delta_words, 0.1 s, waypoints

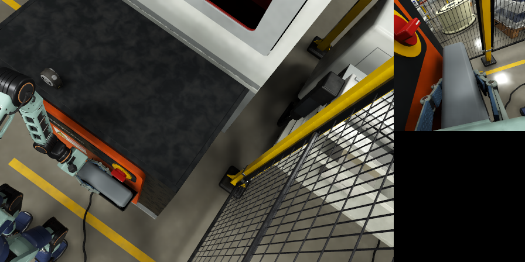R -105 1478 306, 72 59 -37, -54 14 -83, 74. Camera 2194, 18 92 35, 98 -20 0

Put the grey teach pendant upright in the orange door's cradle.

R up 2 tipaway 0 close 18
